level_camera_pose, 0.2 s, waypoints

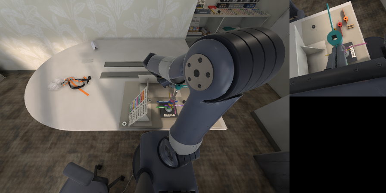R 177 463 393, 64 77 1, 1 0 -100, 2. Base. Head 0 56. Camera 818, 0 83 56, 100 0 0
R544616348564577501501500400002 B500500500 E500500

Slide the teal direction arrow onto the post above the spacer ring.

R544617348564576501501500400000
